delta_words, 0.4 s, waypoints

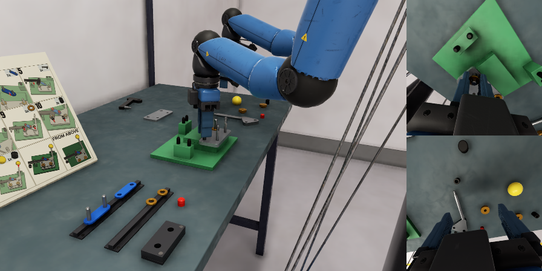R 103 258 1190, 0 100 0, 42 0 91, 94. L 13 310 809, 0 100 0, -26 0 97, 21. Base. Camera 379, 1 37 93, 100 -3 0

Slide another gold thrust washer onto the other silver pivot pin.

R right 0 L down 8 tipaway 0 close 3 B500500500
